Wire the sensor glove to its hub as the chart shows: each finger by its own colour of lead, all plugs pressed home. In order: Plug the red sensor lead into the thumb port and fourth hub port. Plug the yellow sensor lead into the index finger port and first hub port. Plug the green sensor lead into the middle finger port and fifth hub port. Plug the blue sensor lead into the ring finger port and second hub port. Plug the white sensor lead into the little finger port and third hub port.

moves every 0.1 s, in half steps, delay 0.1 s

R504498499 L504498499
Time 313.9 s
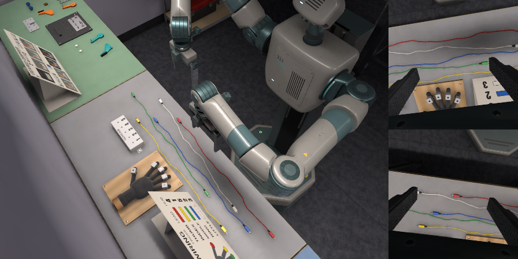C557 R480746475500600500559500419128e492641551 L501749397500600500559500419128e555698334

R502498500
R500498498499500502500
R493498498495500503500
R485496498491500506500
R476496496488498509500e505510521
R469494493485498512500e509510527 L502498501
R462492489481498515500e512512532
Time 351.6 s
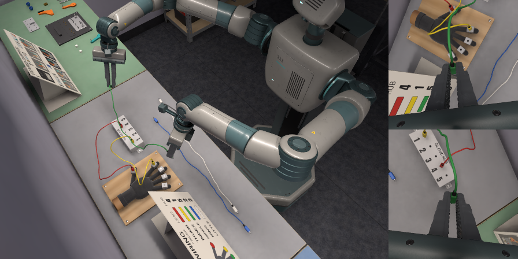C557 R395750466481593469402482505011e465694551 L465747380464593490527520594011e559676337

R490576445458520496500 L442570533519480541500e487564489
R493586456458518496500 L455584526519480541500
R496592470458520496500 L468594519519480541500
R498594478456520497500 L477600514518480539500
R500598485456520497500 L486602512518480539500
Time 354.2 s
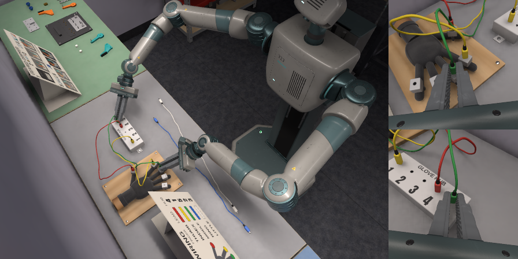C557 R392797454471562427407500537011e468724557 L450793387422562494492500600011e559728332

R502502500 L502502500
hold
hold
R502502500502500500510 L502502500500500498510
R502502500502500500508 L502502500500500498508
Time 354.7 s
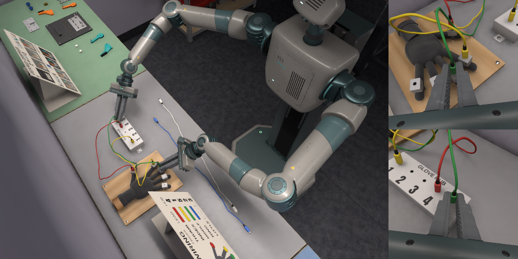C557 R392797454472564428407500537011e468723557 L450793387423564494492500600011e558726332

hold
hold
R507492502 L510492499
R509484512 L531476498500500498500
R514474523 L554458494499502494500
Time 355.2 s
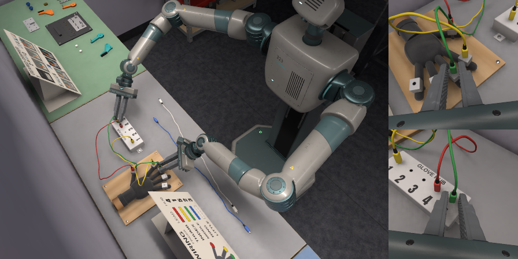C557 R392797454472564428407500537019e468722558 L451793387424564494492500600019e559725331

R520464530507498502500 L573448485494508485500
R524460531513494503500 L580452473489514474500e526400466
R527462526524488504500e505482511 L581460463485518467500e523386476
R529466524532482504500e495462497 L578468457485520465500e524388481
R534468520538480505500 L577476453484520463500
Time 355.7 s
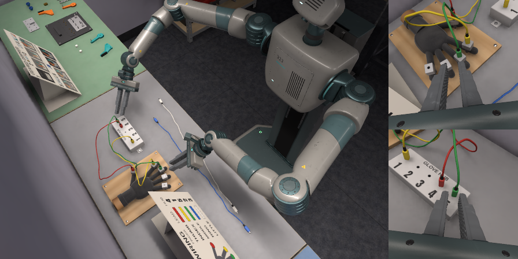C557 R396790460474570434405495532019e471717563 L466784382434575495501508600019e565706324

R536468518541480506500 L578480451484518463500
R541470514543480506500 L578482449482518463500
R542474512543480506500 L577486447482518463500
R543476507542480504500 L575488446484520463500e524440496
R545480505543480506500 L574492444484518463500e520448499
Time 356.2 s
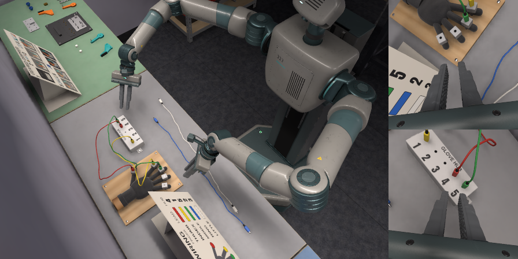C557 R403785463479585452402485516019e470709561 L481780372453588493517517597019e571692322

R548482502543480506500 L572492444485518465500e518456499
R549486500543478506500 L574496444485518465500e513468501
R551488497540480504500 L574496442483518465500e511472501
R550492495540480504500 L574500442482518463500e507478502
R550496495541480506500 L572500442483518465500e505482503
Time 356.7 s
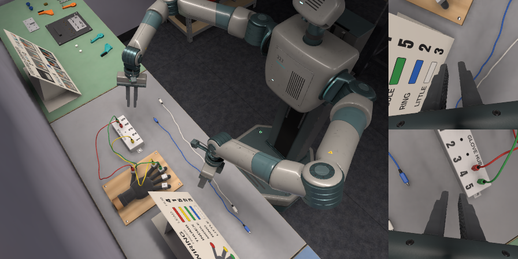C557 R414781464480596480403478492019e465703552 L498779359479597486538522590019e576681321

R550498493543480506503 L572502442485518465503e501488504
R550500493543480506500 L569504441485518465500
R549506491543480506500 L569506441483518465500
R549510491541480506500 L569510441483518465500
R547514490540480504500 L569512441483518465500
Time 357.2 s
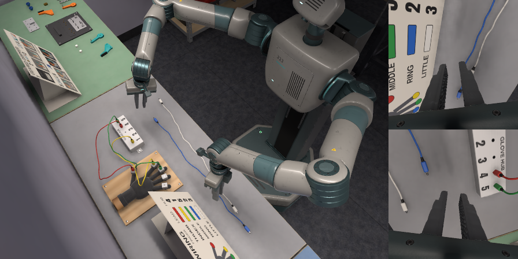C557 R424782463477597506406479472022e460699540 L512780347500597477554520582022e577679321

R545516491540480504500e478488405 L569514441483518465500
R543522491542480504500 L569518441483518465500
R541526491543480506500 L568522443483518465500e489530497
R537532491541480506500 L564528444485518465500e486544495
R529536493541480506500 L562536445485518465500e486554493
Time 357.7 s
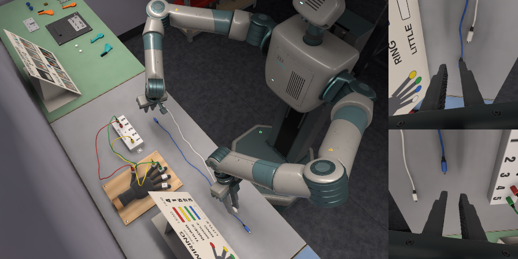C557 R434787461469589534414489451022e455698515 L528784333523589462571512570022e576682321

R523540494538480505500 L559542448483518465500e484564494
R517540496532484504500 L547552459484516471500e481568497
R512538497521488503500 L536558470488512476500
R506526500 L521544484492508485500
R504512501504498501500
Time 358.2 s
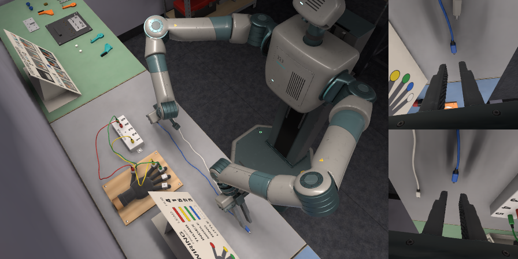C557 R438795459462578550420499440022e454702500 L538794323536579450580502560022e574693320

hold
R502498501
hold
R502502500 L502502500
R502518500 L502518501
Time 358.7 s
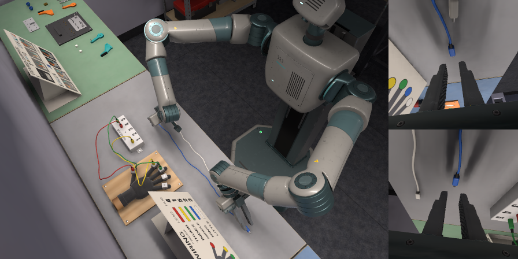C557 R438797459461577551421500439022e454703499 L539797323538577448581500559022e572695320

R502538500500502500500 L503538503
R502546500 L503546503
R502544500 L502542501
R502532500 L502532501
R502522501 L502520501e500530498
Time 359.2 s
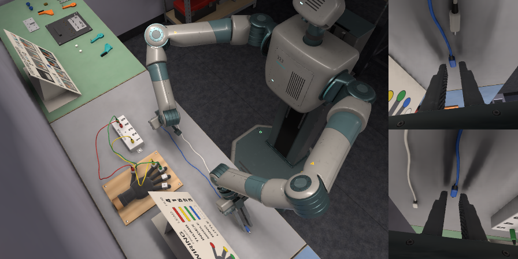C557 R438804459462577551420501440022e454708496 L540804323538577448581500559022e570700321

R502510500 L502512501e501524498
Le501514498
L502502500
R502502500500500500478 L502502500500500500478
hold
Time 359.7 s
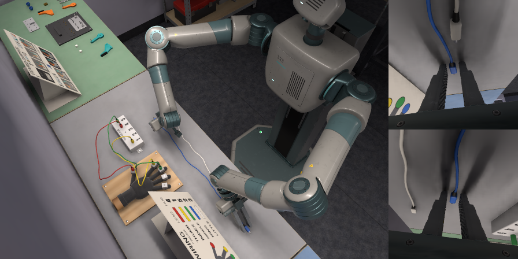C557 R438807459461576551420500440022e454710495 L540807323538577448581500559022e570704321

hold
hold
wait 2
R502476500 L498466500501498504500
R500448500496502499500 L495430503504496509500
R500420498483508498500 L488394509509492518500
